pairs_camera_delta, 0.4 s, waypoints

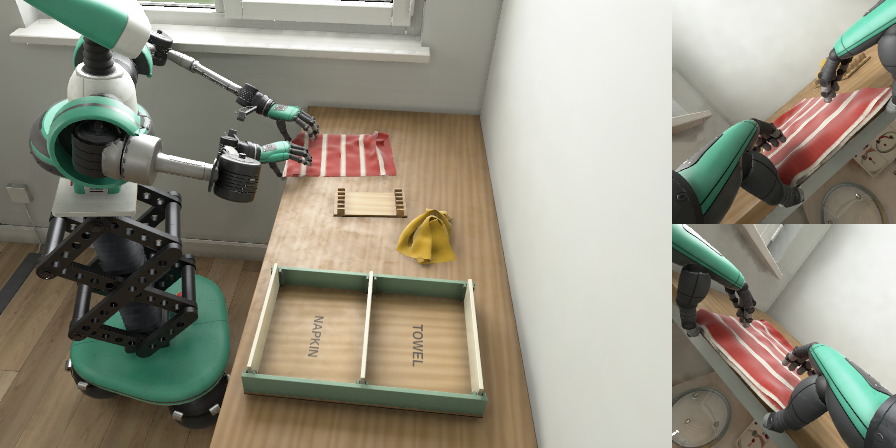R -124 -170 1662, 49 53 69, 81 -57 -14, 76, tips 15 2 125, 21 93 125, 4 92 126, -13 92 121, -27 93 108. L -109 -270 1777, 49 76 43, -80 20 56, 74, tips 15 -3 125, 21 -91 126, 4 -92 125, -13 -92 122, -27 -92 108. Base. Camera 975, 0 -75 -66

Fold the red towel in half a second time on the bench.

R: position x=-3 y=-5 z=-5 grip=-7 thumb thumb_x=+0 thumb_y=+5 thumb_z=+0 index index_x=+0 index_y=-4 index_z=+0 middle middle_x=+0 middle_y=-6 middle_z=+0 ring ring_x=+0 ring_y=-6 ring_z=+0 little little_x=+0 little_y=-5 little_z=+1 | L: position x=-3 y=-5 z=-3 rotation rx=-0.1 ry=+0.0 rz=+0.0 grip=-9 thumb thumb_x=+1 thumb_y=-7 thumb_z=-1 index index_x=+0 index_y=+6 index_z=-1 middle middle_x=+0 middle_y=+7 middle_z=+0 ring ring_x=+0 ring_y=+7 ring_z=+0 little little_x=+0 little_y=+5 little_z=+1 | base forward=+0 left=+0 turn_left=+0.0
